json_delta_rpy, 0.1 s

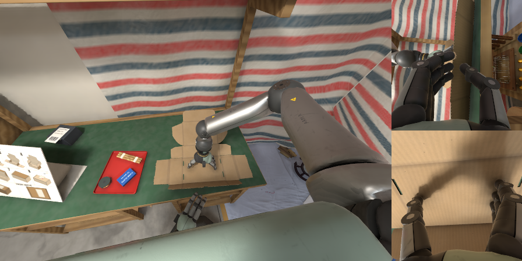R 447 -106 758, 0 0 -100, -10 -99 0, 126, tips 0 -76 145, 23 74 146, 0 74 147, -23 74 146. L 267 -56 795, 76 -65 -3, -3 1 -100, 10, tips 0 15 145, 23 -13 147, 0 -13 147, -23 -12 147. Base. Head -10 50. Camera 128 -13 1467, 63 -11 -77, -17 -99 0

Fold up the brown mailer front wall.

{"left": {"position": {"x": 5.9, "y": -1.0, "z": -4.4}, "rotation": {"roll": 0.0, "pitch": 3.0, "yaw": 0.0}}}
